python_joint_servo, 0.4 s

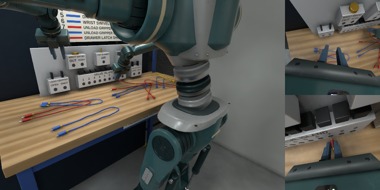R joints 73 22 -99 86 39 -65 81, 574 -67 50, 56 0 -83, 0 -100 0, 11. L joints 104 74 -106 118 81 -55 21, 488 285 229, 50 -24 -83, -43 -90 0, 26. Torso joints 484. Base. Camera -289 499 345, 68 -63 -38, -67 -74 3
right.servo_j([1.267, 0.382, -1.724, 1.508, 0.679, -1.126, 1.409])
right.gripper.move(0.011)
left.servo_j([1.822, 1.296, -1.849, 2.053, 1.409, -0.953, 0.374])
left.gripper.move(0.026)
torso.move(0.484)
base.move(0.000, 0.000, 0.000)

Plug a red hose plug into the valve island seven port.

right.servo_j([1.266, 0.357, -1.712, 1.424, 0.678, -1.083, 1.367])
right.gripper.move(0.000)
left.servo_j([1.820, 1.291, -1.850, 2.044, 1.412, -0.950, 0.371])
